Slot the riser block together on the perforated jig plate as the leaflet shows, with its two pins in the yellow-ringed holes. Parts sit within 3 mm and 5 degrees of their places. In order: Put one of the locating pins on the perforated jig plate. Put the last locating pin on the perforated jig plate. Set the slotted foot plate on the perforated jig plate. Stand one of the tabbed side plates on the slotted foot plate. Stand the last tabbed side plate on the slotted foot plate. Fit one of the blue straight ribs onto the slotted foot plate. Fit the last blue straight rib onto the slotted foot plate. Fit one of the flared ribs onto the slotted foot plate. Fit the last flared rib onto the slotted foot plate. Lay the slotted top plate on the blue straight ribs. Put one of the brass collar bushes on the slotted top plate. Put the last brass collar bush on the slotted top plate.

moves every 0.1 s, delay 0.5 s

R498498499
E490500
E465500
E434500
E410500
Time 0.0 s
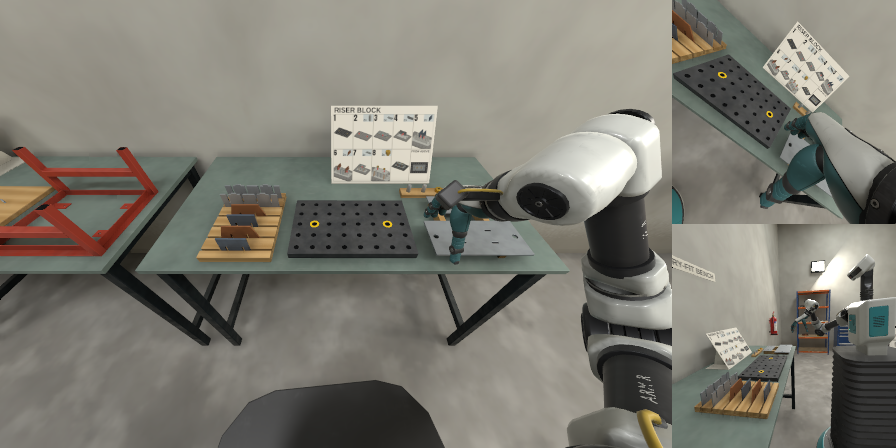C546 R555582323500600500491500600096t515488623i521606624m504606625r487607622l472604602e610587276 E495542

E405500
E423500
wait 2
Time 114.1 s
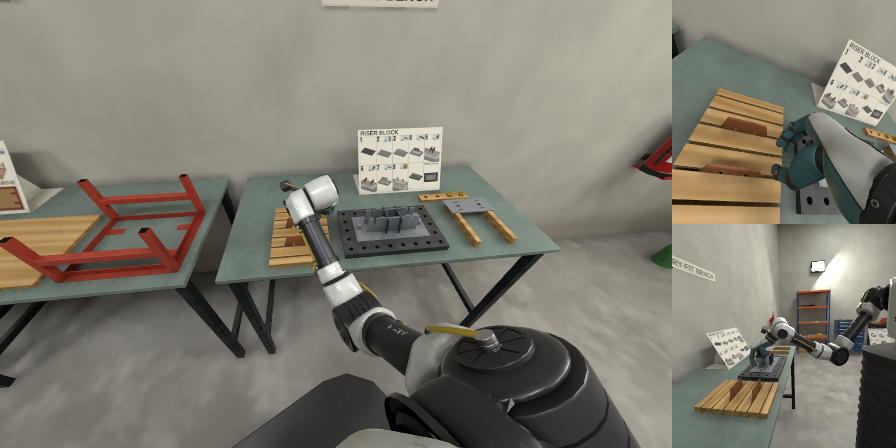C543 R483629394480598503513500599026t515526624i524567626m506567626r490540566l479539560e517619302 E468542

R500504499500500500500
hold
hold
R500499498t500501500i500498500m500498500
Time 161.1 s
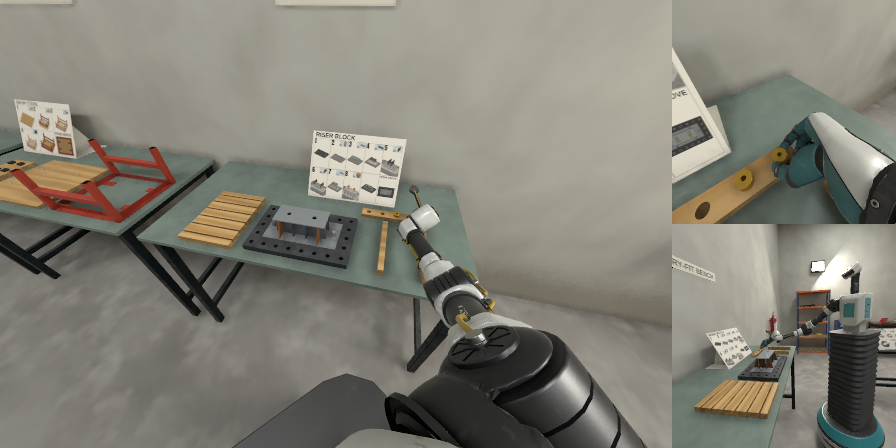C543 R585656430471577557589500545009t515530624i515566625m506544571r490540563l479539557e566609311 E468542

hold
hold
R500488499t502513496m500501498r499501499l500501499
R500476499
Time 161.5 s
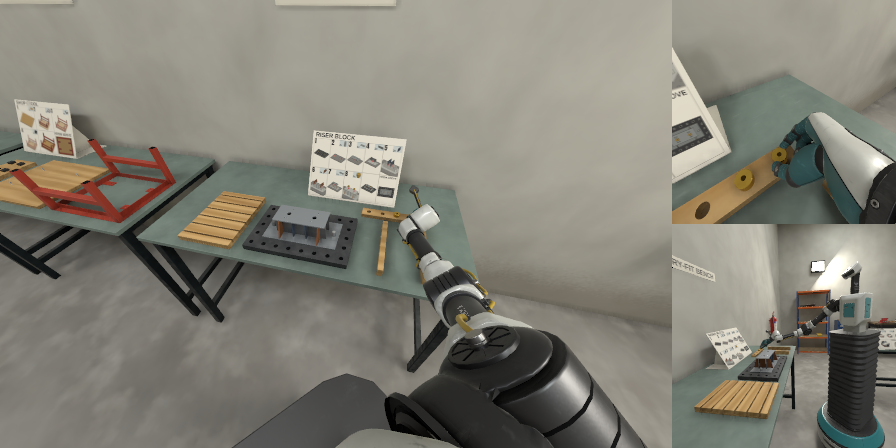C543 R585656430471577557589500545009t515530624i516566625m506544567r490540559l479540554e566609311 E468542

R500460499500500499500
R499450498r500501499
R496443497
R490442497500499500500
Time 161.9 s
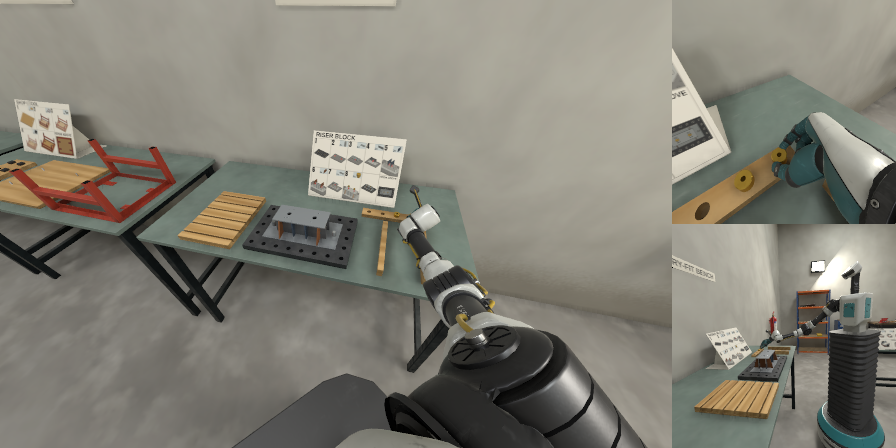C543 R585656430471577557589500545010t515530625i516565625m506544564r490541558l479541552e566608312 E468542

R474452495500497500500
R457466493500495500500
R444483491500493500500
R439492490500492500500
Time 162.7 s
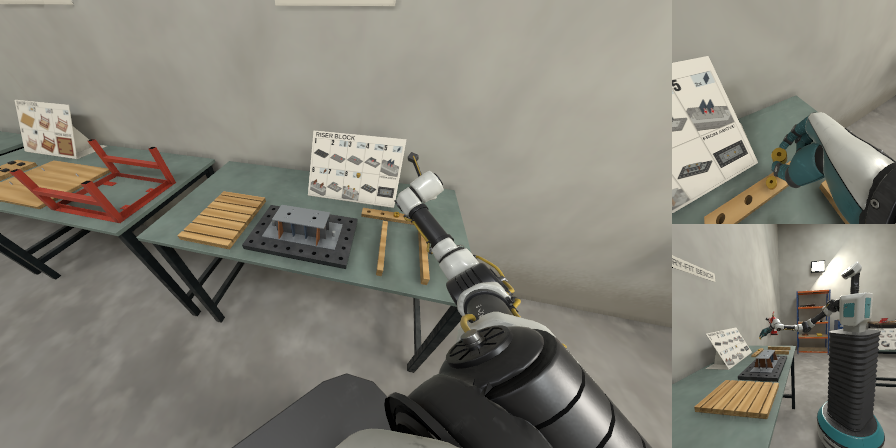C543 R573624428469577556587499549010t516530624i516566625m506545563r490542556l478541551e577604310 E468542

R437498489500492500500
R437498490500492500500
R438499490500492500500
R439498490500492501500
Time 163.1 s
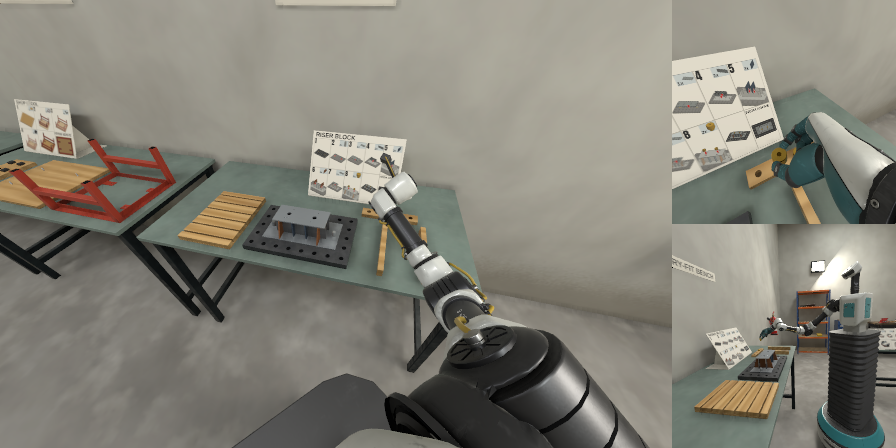C543 R548624425463577552581500558010t516530624i516566625m506545563r490542556l478541551e566611309 E468542

R438498489500492501500
R438498490500492500500
R437499489500492500500
R438498490500493500500
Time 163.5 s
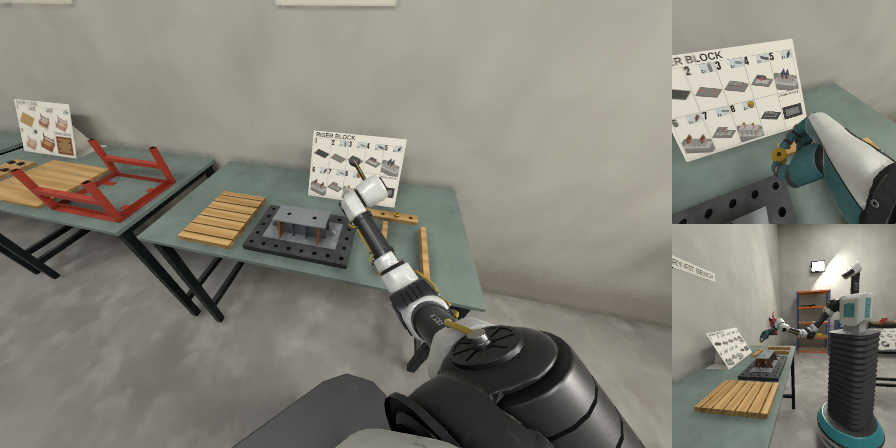C543 R523624421458577548575500566010t516530624i516566625m506545563r490542556l478541551e548617309 E468542

R438498489500493501500
R439498490501493501500
R443501490501493500500
R450505491500493500500
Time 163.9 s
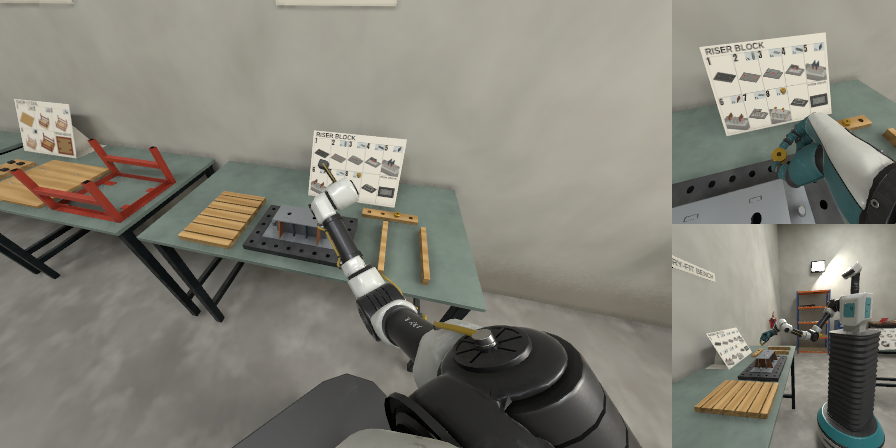C543 R498624417453577543567500574010t516530624i516566625m506545563r490542556l478541551e530619307 E468542

R467512493
R483515496
R495512498501499500500
hold
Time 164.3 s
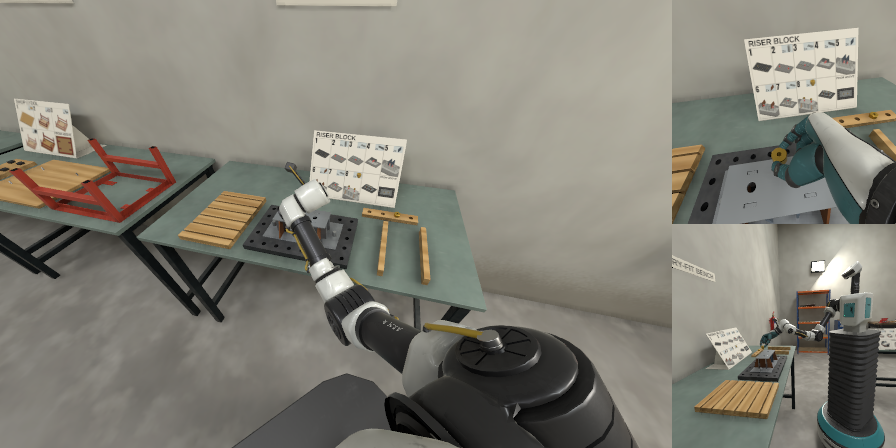C543 R473624413449577538559500580010t516530624i516566625m506545563r490542556l478541551e512616304 E468542

hold
hold
hold
R500499498
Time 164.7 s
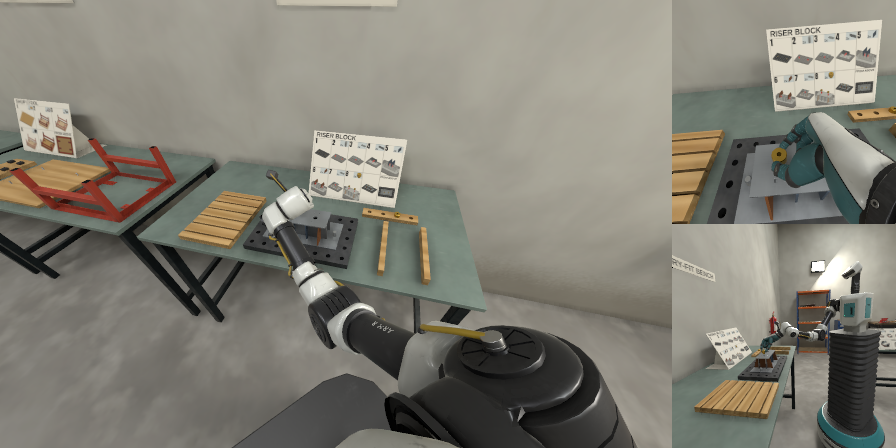C543 R461629411447577535555500583010t516530624i516566625m506545563r490542556l478541551e505614302 E468542

R499502498
R499503498
R499504498
R500503498
R500503498
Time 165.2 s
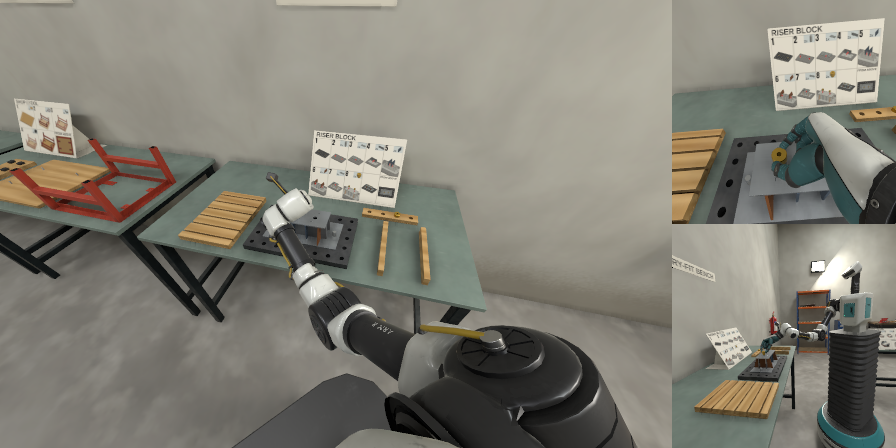C543 R461630411447577535555500584010t516530624i516566625m506545563r490542556l478541551e505614301 E468542

R500503499
R500503499
R500503499
R500501499
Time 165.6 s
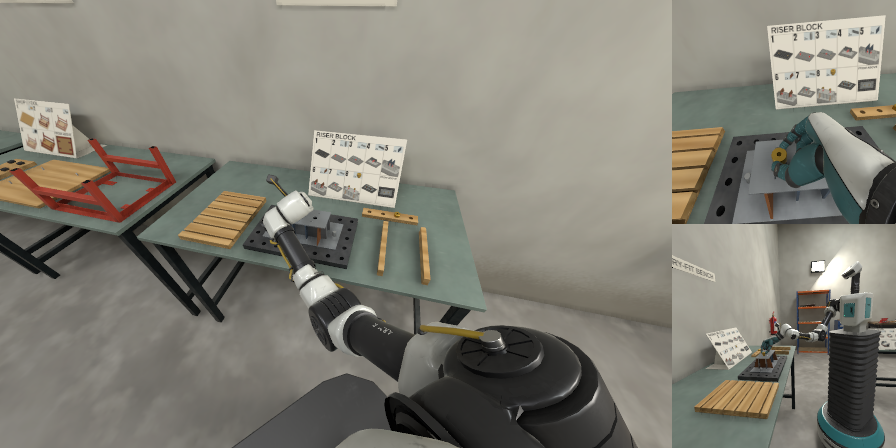C543 R461632411447577535555500584010t516530624i516566625m506545563r490542556l478541551e505614301 E468542

hold
hold
Rt501507498i500492498
Rt500501500i500499500
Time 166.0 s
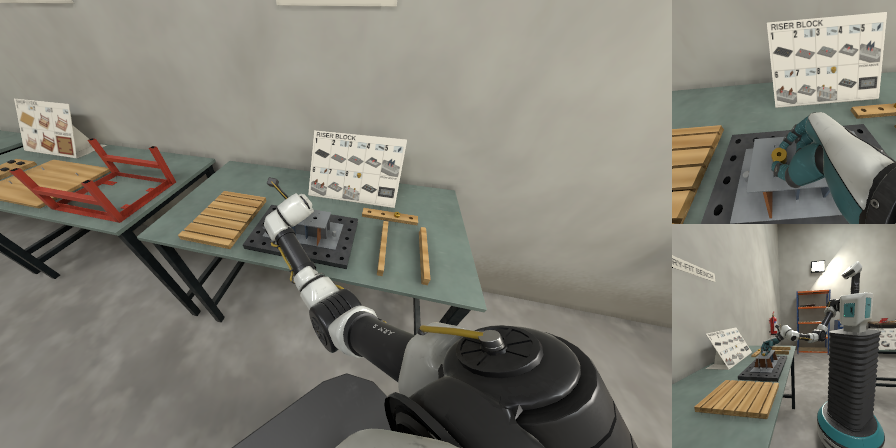C543 R461634411447577535555500584010t516530624i516566625m506545563r490542556l478541551e505615300 E468542

Rt500498500i500502500
R499499498t500497500i501504500
Rt500492500i501508500m500500502r500499501l500499501
Rt499486500i500511500m500499506r500497503l500499504
Rt499487500i499508500r500499506l500499503
Rt499493500m500500506r500500504l501498503
Rt499496500m500500506r500499503l501498503
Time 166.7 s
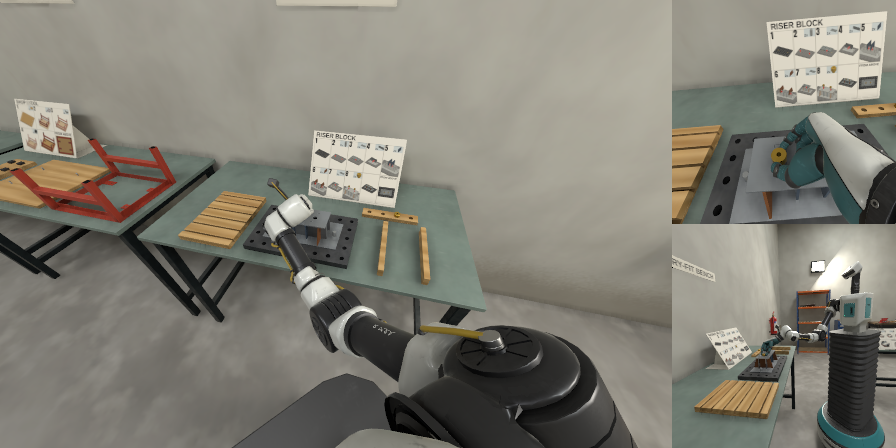C543 R461635411447577535555500584012t516528625i516567626m506545563r490542556l478541551e505615301 E468542

Rr500500502l501499503
R500497499t499499500m500500503r500500502
R500493499r500500502l500500502
R502485499500501500500t499500500r500500502
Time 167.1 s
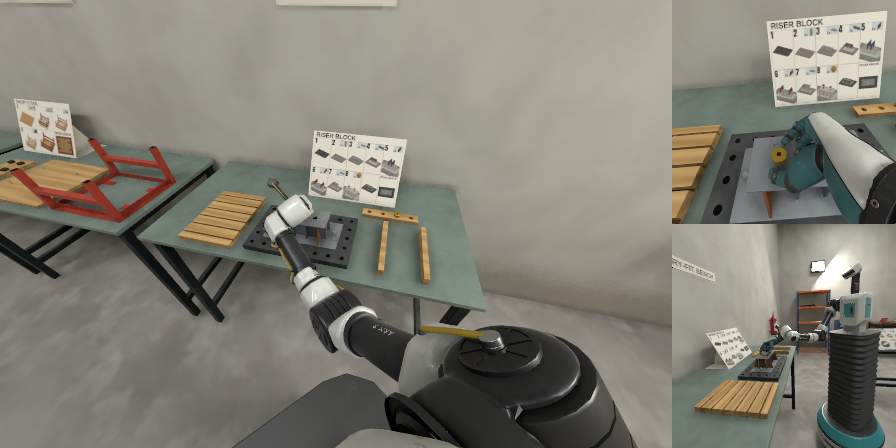C543 R461635411447577535555500584028t516517625i516577626m506544568r490540560l478540554e505615300 E468542

R507473500t500502500r500500502
R519471503500503500500l500501501
R541483507500506500500
R560498510500508500500
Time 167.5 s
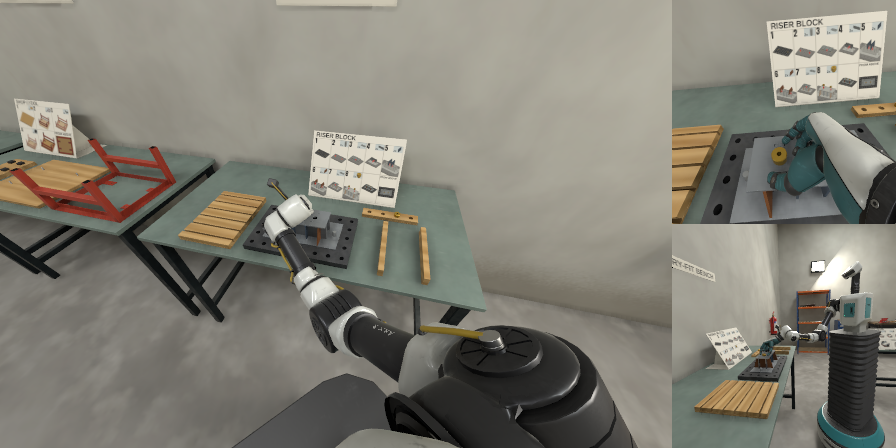C543 R461635411446577535555500584032t516514625i515578625m506544574r490540564l479539558e505615300 E468542

R569507512500509500500
R571507513500510500500
R569508512500510499500
R567507512500509499500
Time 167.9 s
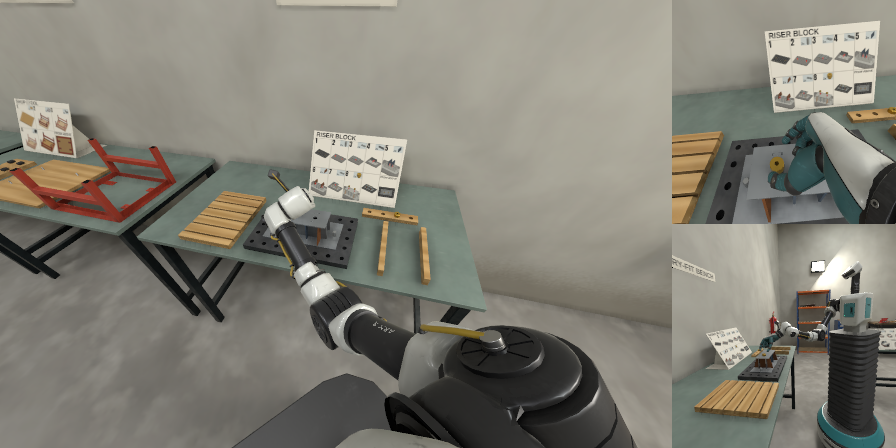C543 R464627411447577536556500583031t515515625i515578625m506544574r490540566l478539559e506614302 E468542

R568508512500509500500
R568507512500510500500
R569507512500510500500
R568507512500510500500
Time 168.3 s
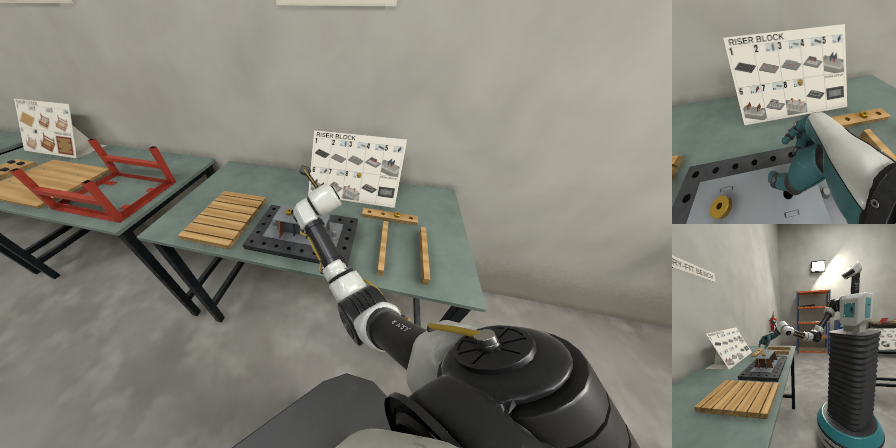C543 R490628417452577542566500575030t515516625i515578625m506544574r490540566l478539560e522618305 E468542

R568508512500510499500
R568507512500510499500
R569508512500510499500
R563512511501509500500
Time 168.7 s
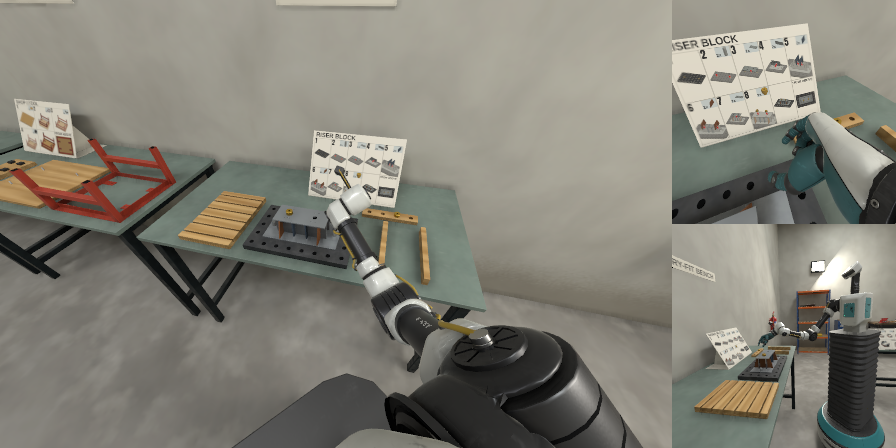C543 R518632423458577548575500566030t515516625i515578625m506544574r490540566l478539560e540618308 E468542

R554520509501508500500
R540526506500506500500
R522527503
R508521500
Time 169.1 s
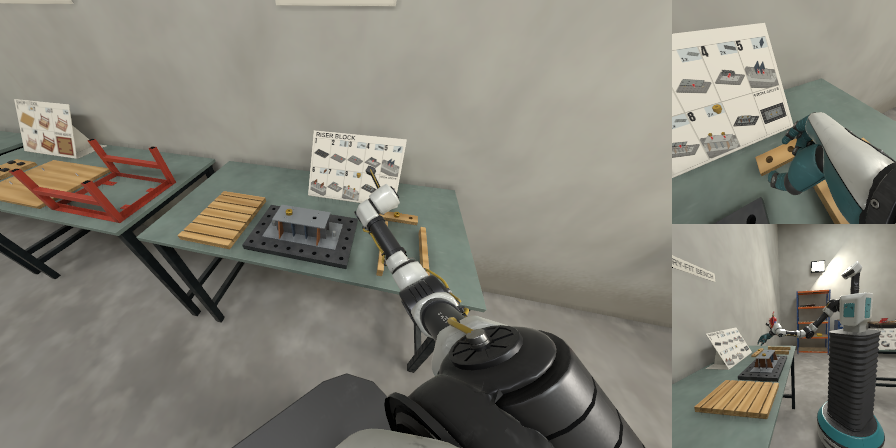C543 R546636429465577553583500555030t515516625i515578625m506544574r490540566l478539560e555614310 E468542

R500511498
hold
hold
R499504499t500504500i500496500
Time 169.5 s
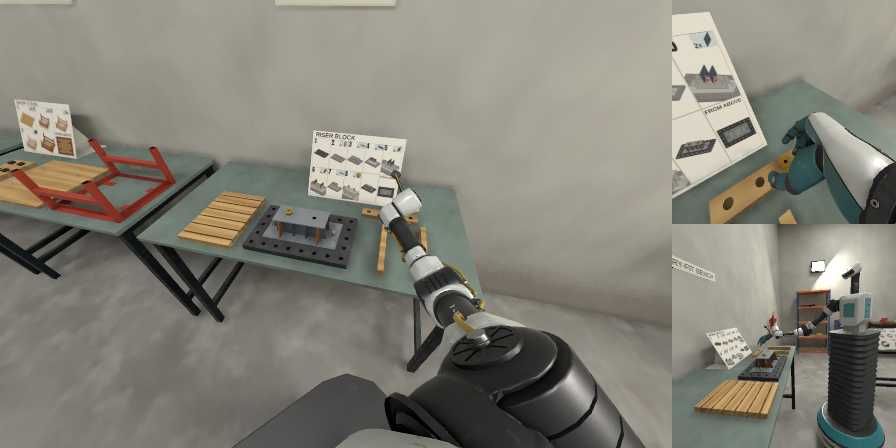C543 R568644433470577556589501546030t515516625i515578625m506544574r490540566l478539560e561610313 E468542

R499510499t500505500i500495500
R498512499501501500500t500505500i500495500
R499509499t500504500i500495500
R499505499t500504500i500495500
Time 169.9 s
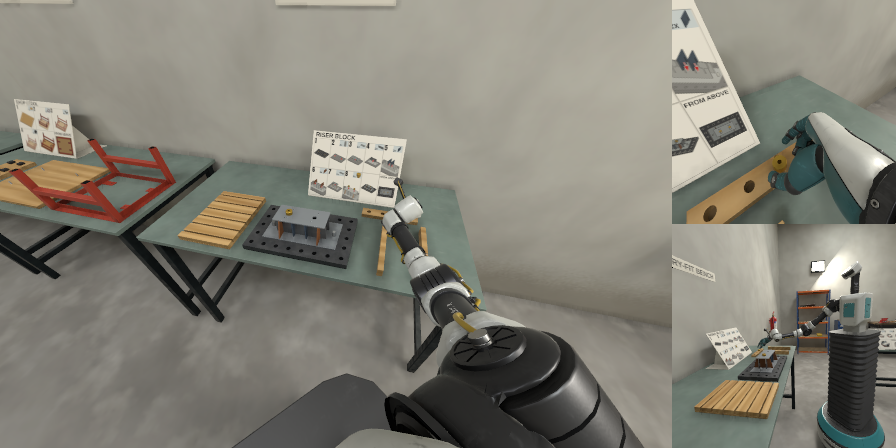C543 R571651433471577557589500545030t515516625i515578625m506544574r490540566l478539560e559609313 E468542

Rt500504500i500495500
Rt500505500i500495500
Rt500505500i500495500
Rt500505500i500494500
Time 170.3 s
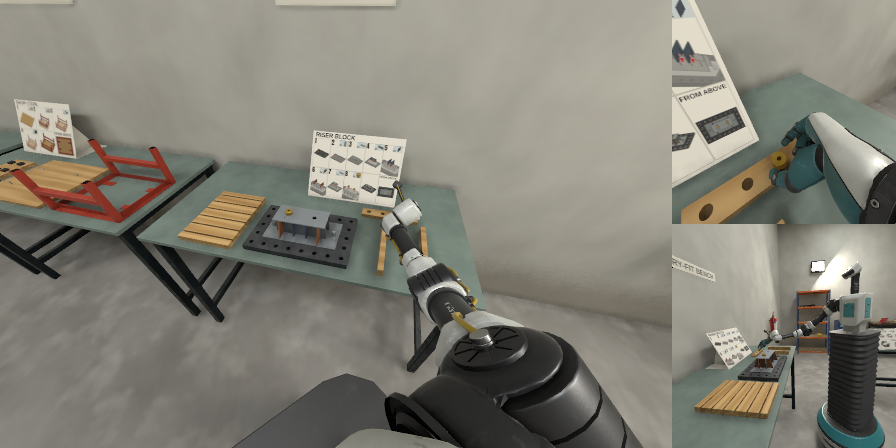C543 R570654434471577557589500545024t515520625i515574626m506544574r490540566l478539560e557609314 E468542

Rt500505500i500494500
Rt500504499i500496499
Rt500508497i501492497m500500498r500501498l501500498
Rt501513496i502487496m500500497r500500497
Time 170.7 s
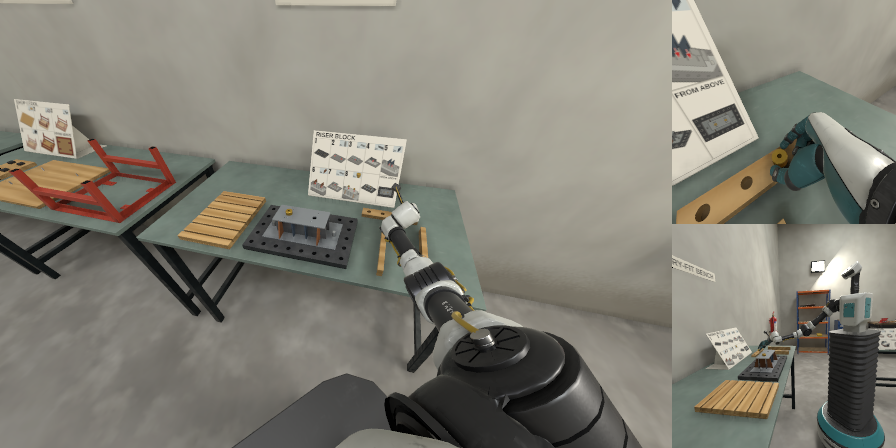C543 R570656434472577558590500544016t515525625i515568626m506544574r490540566l478539560e556609315 E468542

Rt501514496m500500497r500500497l501500497
Ri502487496m500500497r500500497
Rm500500497r500500497l500500498
Rm500500497r500500497l500500498
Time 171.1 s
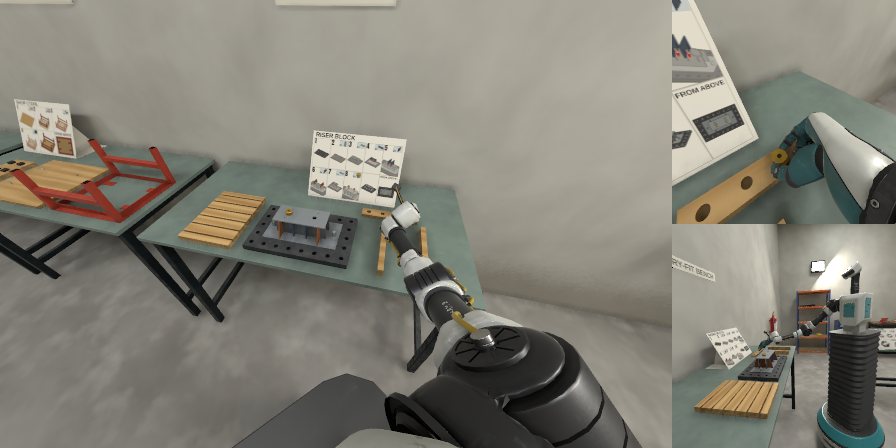C543 R570656434472577558590500544012t515527625i515565626m506544574r490540566l478539560e556609315 E468542

R500492498m500500497r500500497l500500498
R500482498
R500468498m500500497r500501497l500501498
R500455498
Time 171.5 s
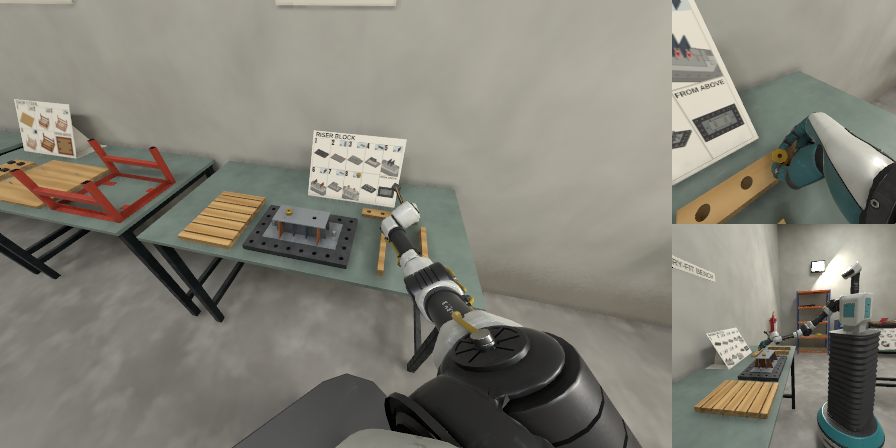C543 R570656434472577557590500544011t515528624i515564626m507544570r490540562l479539556e556609315 E468542

R498444498500499500500m500500497l500501498
R494441496
R482447493500498500500m500501498r499501499l500501499
R464460488500497500500
